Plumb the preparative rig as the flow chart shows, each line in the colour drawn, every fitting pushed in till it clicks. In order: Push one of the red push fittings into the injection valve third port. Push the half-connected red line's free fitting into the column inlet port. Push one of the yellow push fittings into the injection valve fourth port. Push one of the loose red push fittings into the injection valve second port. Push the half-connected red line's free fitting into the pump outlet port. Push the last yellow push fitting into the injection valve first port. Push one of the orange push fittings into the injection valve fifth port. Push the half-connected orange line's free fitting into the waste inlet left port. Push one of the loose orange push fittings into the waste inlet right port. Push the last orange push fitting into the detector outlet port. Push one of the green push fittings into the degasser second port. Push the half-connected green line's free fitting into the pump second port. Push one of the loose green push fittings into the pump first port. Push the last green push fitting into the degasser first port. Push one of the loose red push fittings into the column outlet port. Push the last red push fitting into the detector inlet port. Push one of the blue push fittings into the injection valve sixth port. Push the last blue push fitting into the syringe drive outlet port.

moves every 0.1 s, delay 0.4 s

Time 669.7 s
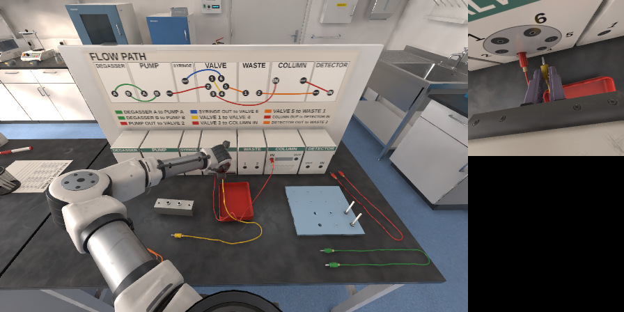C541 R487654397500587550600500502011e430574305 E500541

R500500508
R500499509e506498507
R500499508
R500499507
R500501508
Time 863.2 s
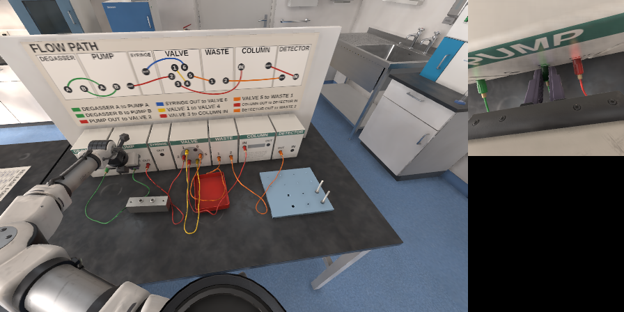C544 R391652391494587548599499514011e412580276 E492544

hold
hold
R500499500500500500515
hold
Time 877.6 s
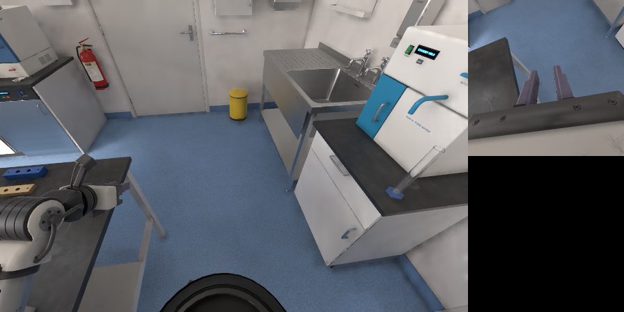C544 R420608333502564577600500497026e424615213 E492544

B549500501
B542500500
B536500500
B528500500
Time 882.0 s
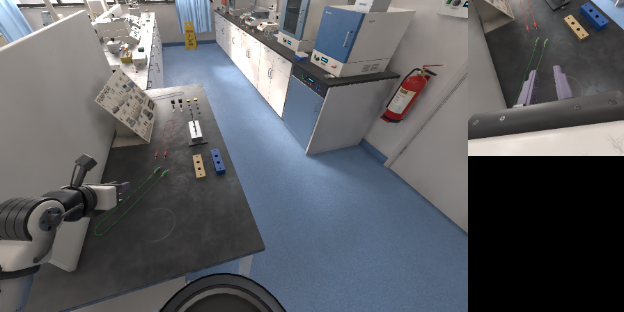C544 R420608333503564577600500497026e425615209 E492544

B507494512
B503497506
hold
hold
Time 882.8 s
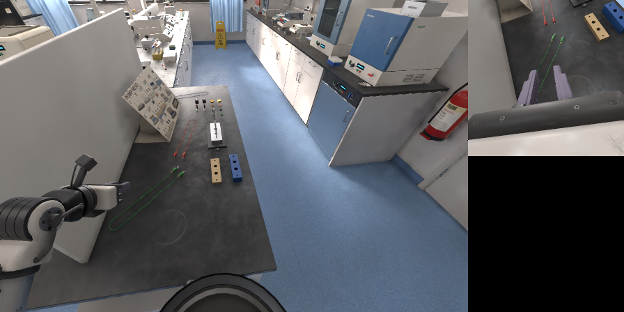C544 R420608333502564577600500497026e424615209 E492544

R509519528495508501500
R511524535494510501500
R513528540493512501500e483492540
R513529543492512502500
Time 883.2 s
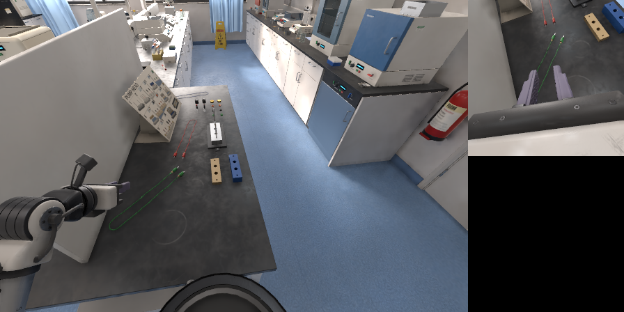C544 R421610335504565576600500495026e423615213 E492544

R513529544492513502500
R514530544493513502500
R513531544493512503500
R513532543493512504500e496493551
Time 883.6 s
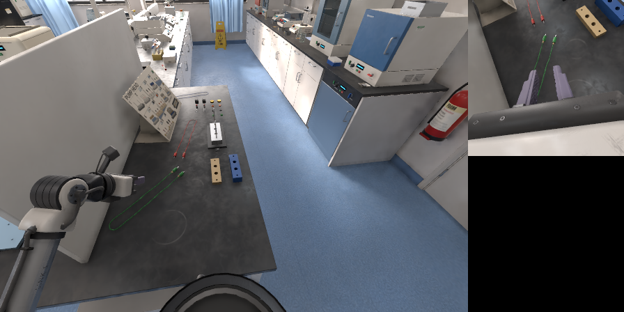C544 R425620350514572568598500480026e416612229 E492544

R512533540493512504500e499493549
R512535536494512503500e503496546
R510534529495511503500
R507532523496509503500
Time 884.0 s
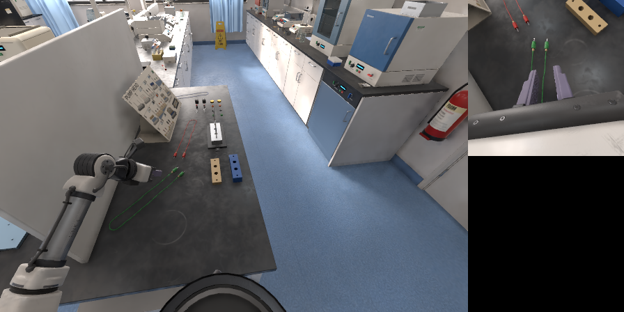C544 R430632368523579557593500463026e413610250 E492544

R504526516497507503500
R503521511497505502500
R501512506
hold
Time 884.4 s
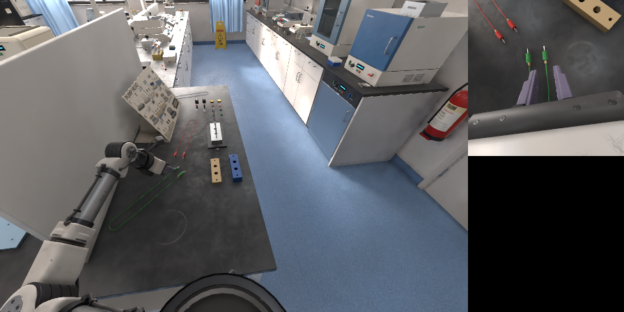C544 R435646381528585545585500448026e415609267 E492544

hold
hold
hold
R503508504
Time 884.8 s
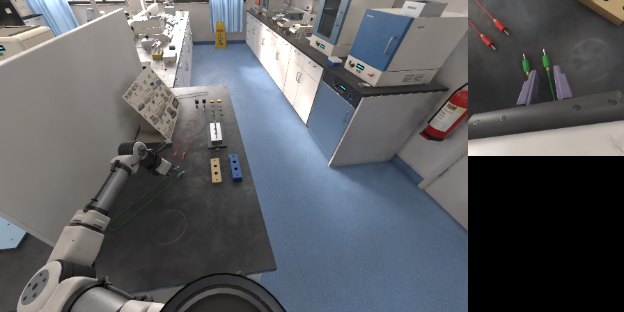C544 R436653386529587541582500443026e416610272 E492544

R506516508500501500500
R509522510e505505509
R509521509e505506508
R506516507
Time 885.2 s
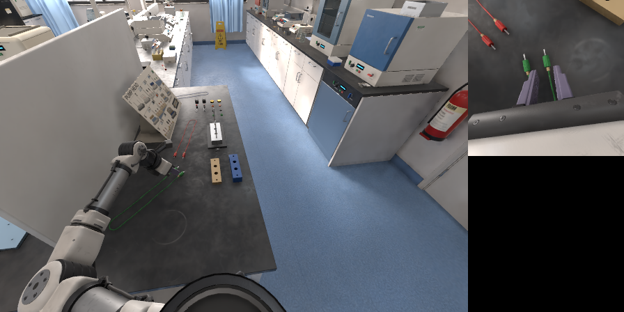C544 R436653386529587541582500443026e416610272 E492544

R504511505
R502506503
hold
hold
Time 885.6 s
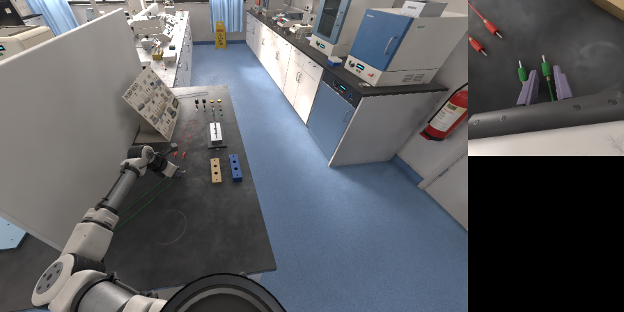C544 R439662390529587541581500442026e419613276 E492544

R500500500500500500474
hold
hold
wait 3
R500499500
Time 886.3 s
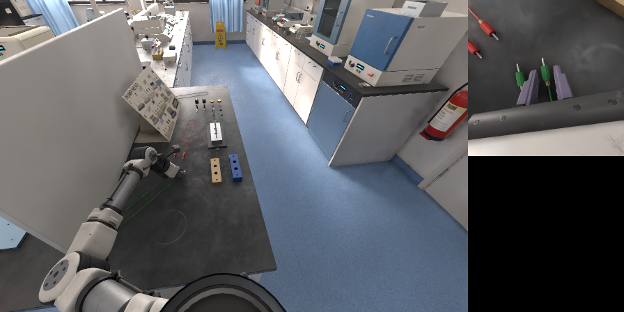C544 R440664391529587541582500442026e419614276 E492544

R500493500
R500486501
R500478500
R500474500
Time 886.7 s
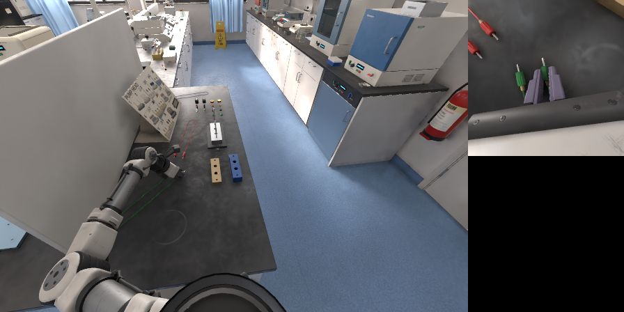C544 R440664391529587541582500442011e419614276 E492544

R500474500e495486500
R501479500e496487501
R500488500
R500496500
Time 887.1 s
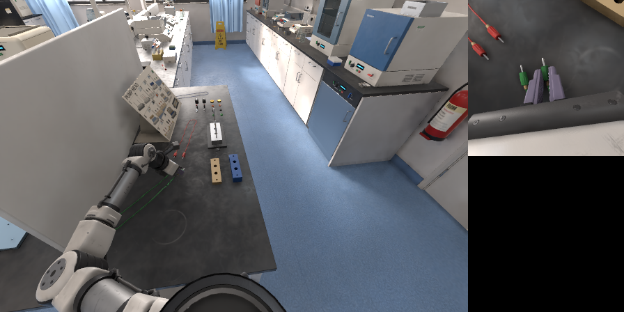C544 R440657391529587541582500442011e418611277 E492544

hold
hold
R500486500502501499500
R500470500504501498500
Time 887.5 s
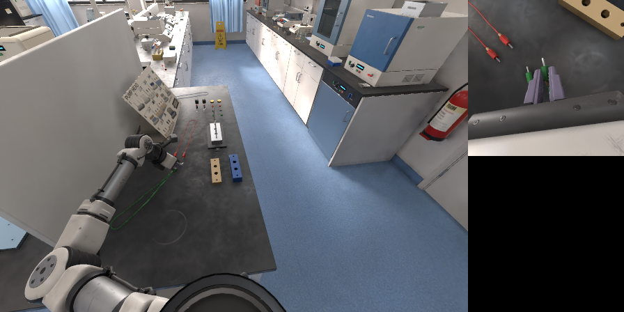C544 R440650391529587541582500442011e417608277 E492544

R500455500505502497500
R500448499505502496500e494484497
R500443500506503495500e493480496
R500441500507503495500
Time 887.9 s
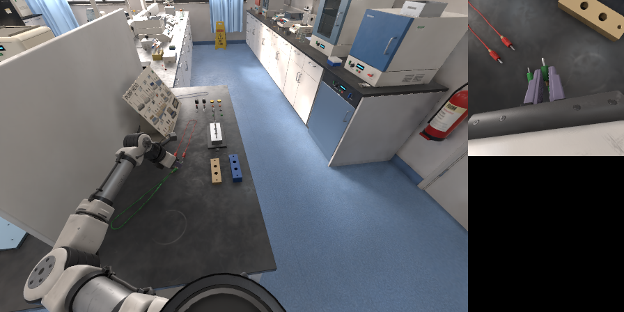C544 R440645391530585543581500441011e416607276 E492544

R500440500507503495500
R500439500506502494500e497483502
R500440501506502494500e497480503
R500439501507503494500e498480504
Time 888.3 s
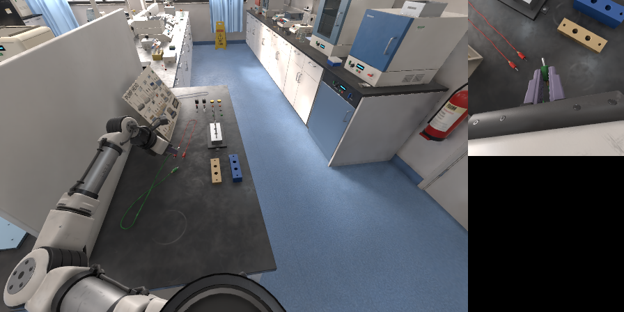C544 R440622390537579548579501439011e414600275 E492544

R500439501507503495500e499479506
R500439500506503495500e500478506
R500439500506502494500e501478509
R501439499506502494500e502479509
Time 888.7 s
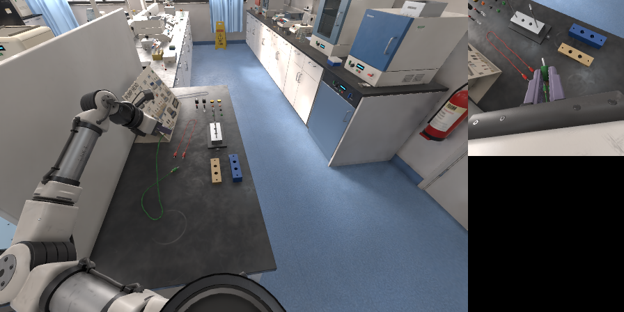C544 R440597391545571554577500436011e413592276 E492544

R503440498506502494500e502478508
R504440497506503494500e503476507
R506440496507503494500e503476506
R507439496507502494500
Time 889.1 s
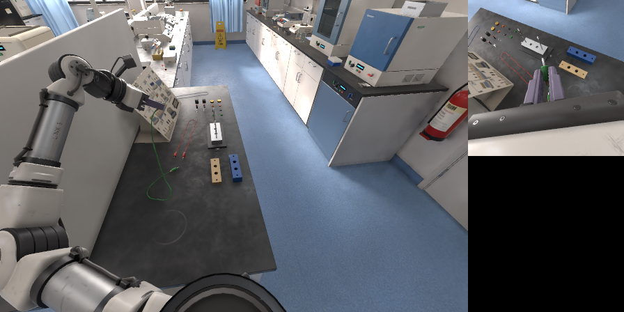C544 R440572390552563558575500433011e413583280 E492544

R508439495506502494500
R509440495506503494500e508475511
R508440495506503494500e509472510
R508440495506502494500e510470509
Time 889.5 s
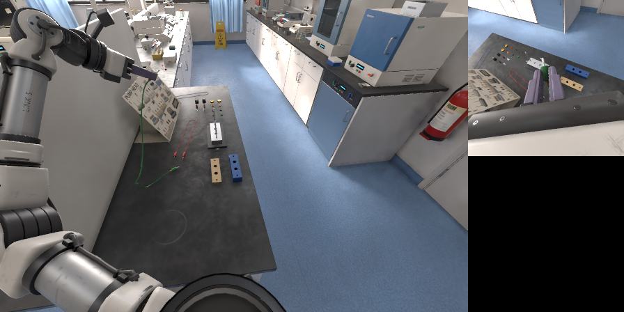C544 R442547389559553561572500431011e414573282 E492544

R508440495506502494500e511469508
R509440495506502494500
R508440495506502494500
R508440495506502494500
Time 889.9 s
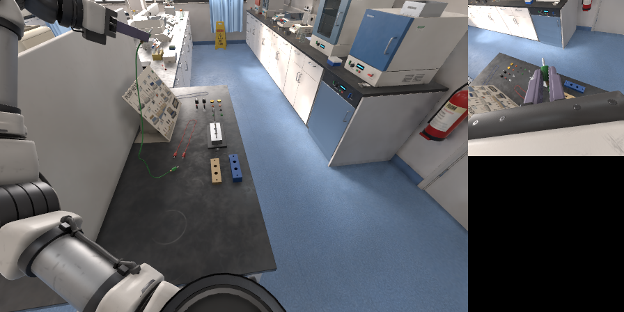C544 R445522387565543563570500428011e418561287 E492544

R508440495506502493500e522464509
R509440493506502493500e524462506
R514443489506502493500e521466504
R521447484506503494500e516475500
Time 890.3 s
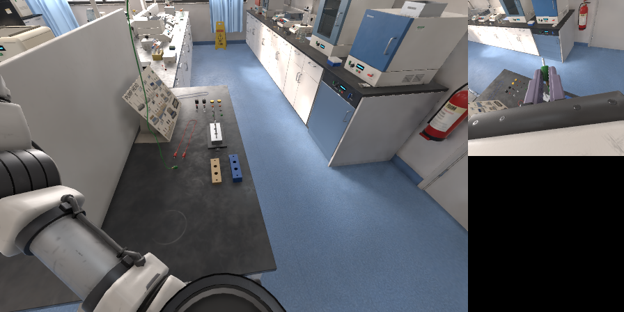C544 R449498385570532564567500426011e425548291 E492544

R531457478506502494500e502491495
R538467472505502493500e490505490
R543478467505503493500e482516488
R545485464505503493500e480519488
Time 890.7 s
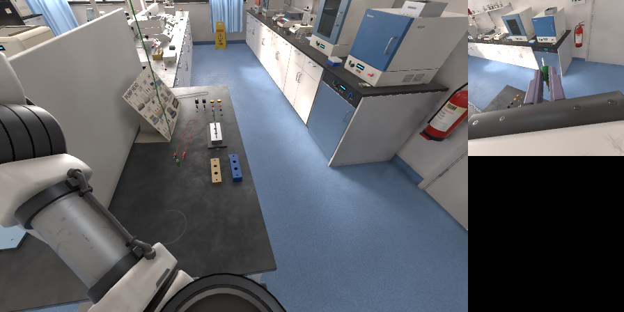C544 R454474380575520563564500423011e434534293 E492544

R547489463505503493500e482519489
R547490463505503493500e486515490
R547489464505503493500e490510491
R547488465505503493500e493506492
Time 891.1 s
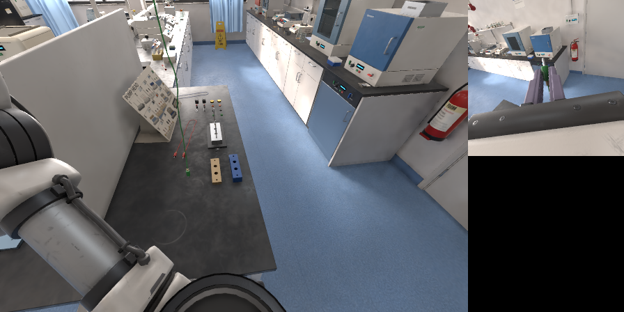C544 R471464368578509562562500422011e428538289 E492544

R547488464505503493500e495502492
R547489464505503494500e497499492
R545490466505503494500e498496491
R542490468505503494500e500493492
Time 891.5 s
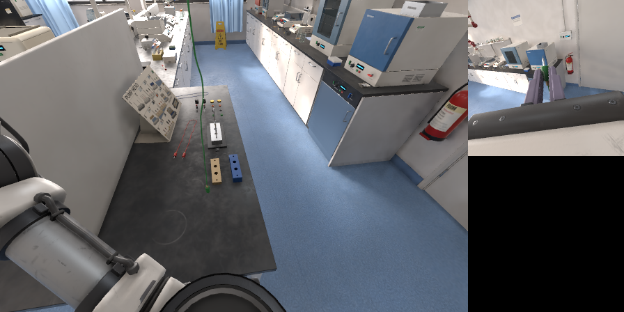C544 R491459353580497560560500420011e424542284 E492544

R537491472504503495500e500492490
R531493477503502496500e501491491
R524495482502501496500e501492492
R517497487502501497500e501494494
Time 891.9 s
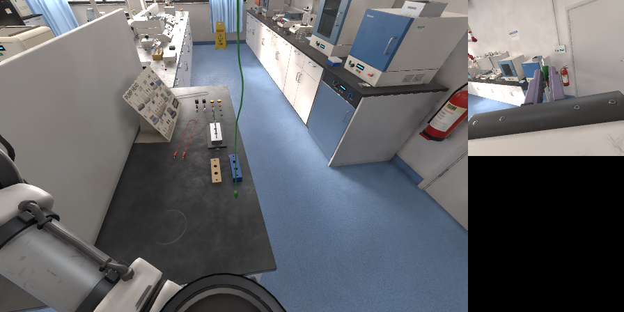C544 R509455339582486556557500418011e423541281 E492544

R509499493
hold
hold
hold
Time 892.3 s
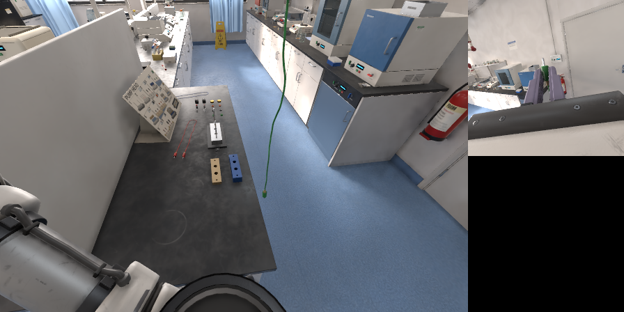C544 R520452331582479554555500416011e423537277 E492544

hold
hold
hold
hold
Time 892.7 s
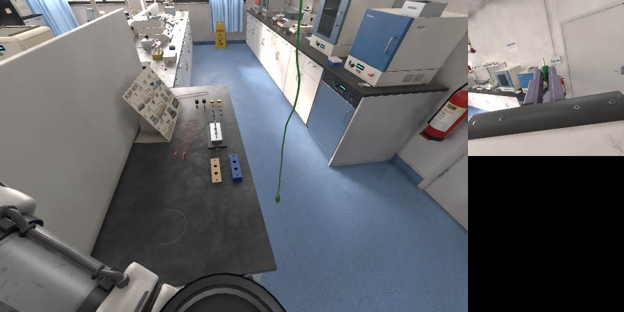C544 R521452331582479553555501416011e423537277 E492544

hold
hold
hold
hold
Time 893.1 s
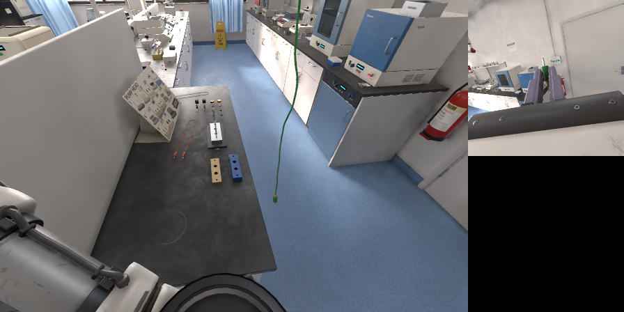C544 R521452331582479553555501416011e423537277 E492544

hold
hold
hold
hold
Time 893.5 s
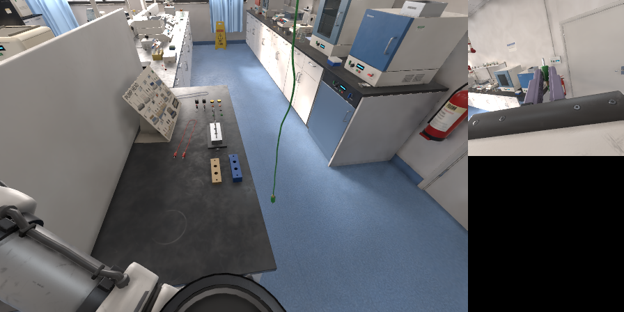C544 R521452331582479553555501416011e423537277 E492544

hold
hold
hold
hold
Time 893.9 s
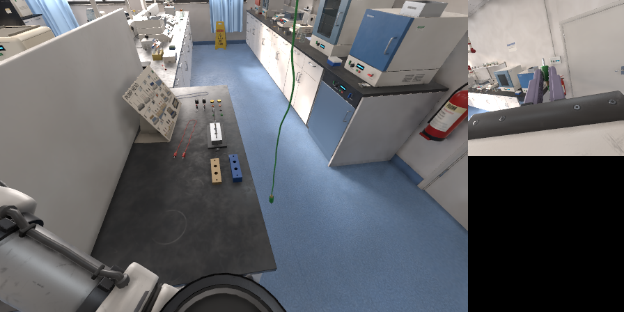C544 R521452331582479553555501416011e423537277 E492544

hold
B499501498
B496504494
B493507487
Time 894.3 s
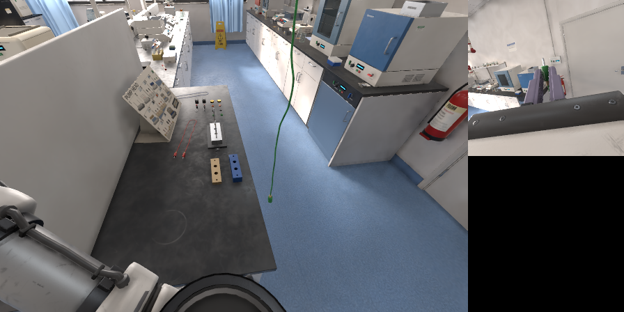C544 R521452331582479553555501416011e423537277 E492544

B489511480
B486514473
B482518466
B480522460
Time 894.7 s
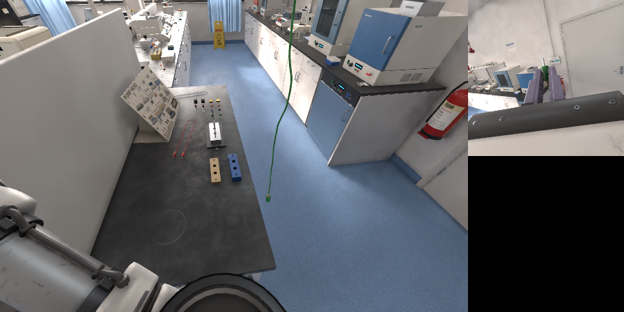C544 R521452331582479553555500416011e423537277 E492544

B476525454
B474528448
B471531442
B469535437
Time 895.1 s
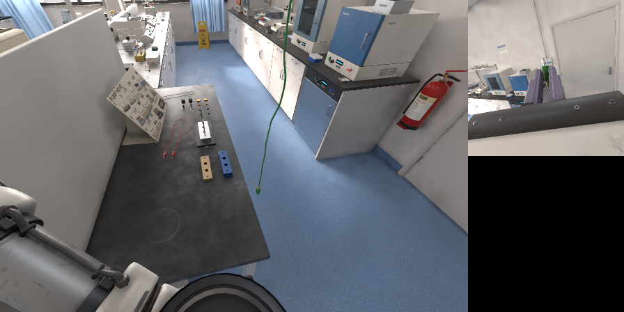C544 R521452331582479553555501416011e423537277 E492544

B466538433
B464540429
B463542425
B461543421
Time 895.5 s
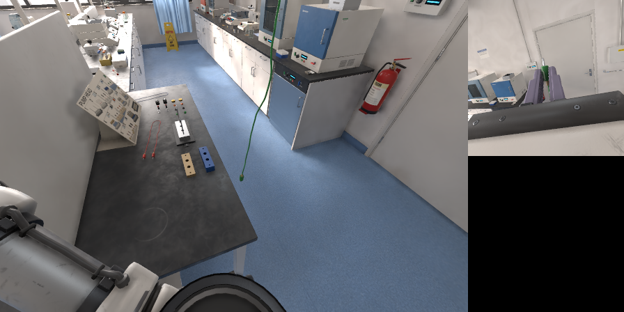C544 R521452331582479553555501416011e423537277 E492544

B460545418
B459547416
B458548415
B457549414
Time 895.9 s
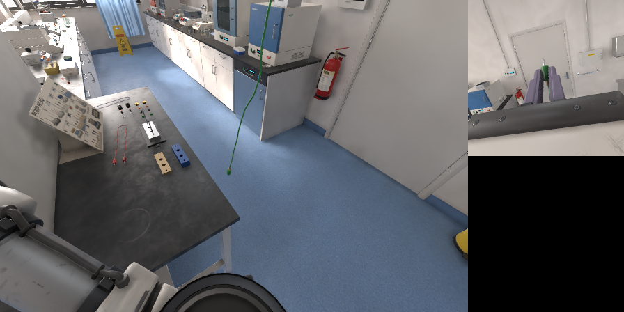C544 R521452331582479553555501416011e423537277 E492544

B457549413
B458550412
B458549412
B458548414
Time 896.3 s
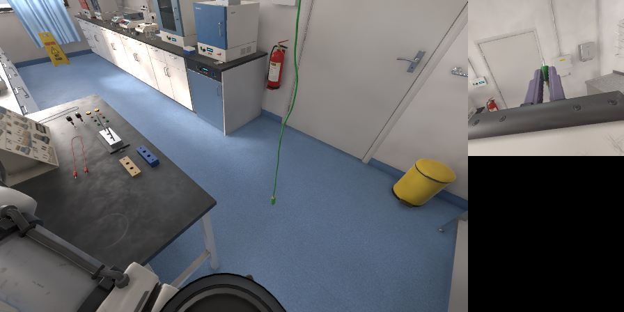C544 R521452331582479553555501416011e423537277 E492544

B458547416
B459546417
B461545419
B462543423
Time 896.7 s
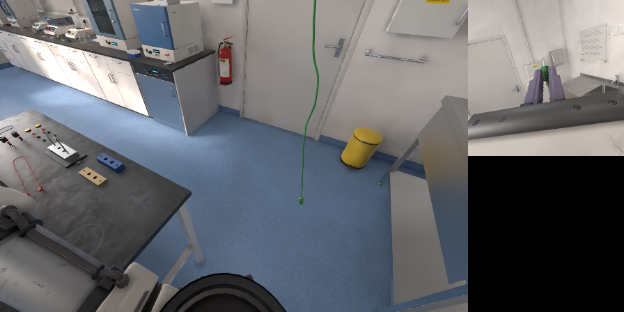C544 R521452331582479553555500416011e422537277 E492544

B464541427
B465538431
B468535435
B470532441
